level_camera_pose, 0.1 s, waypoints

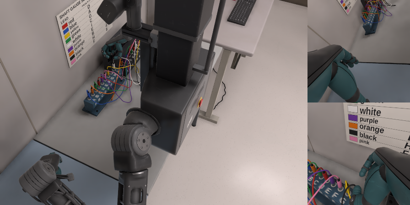R -190 969 1127, -12 85 -52, -98 -1 21, 13, tips 18 27 107, 17 66 108, 6 44 74, -10 40 66. L -303 920 446, 0 100 0, 24 -1 -97, 96, tips 15 12 123, 21 -106 124, 4 -106 125, -13 -107 122. Base. Camera 1148, 3 76 65, 100 -3 0
R453742532488585448402499521013t500500500i500500500m500500500r500500500 L424730361500600500524499403096t500500500i500500500m500500500r500500500 B500500500

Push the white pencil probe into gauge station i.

R446744520491586450401499515013r500501499 L424730362
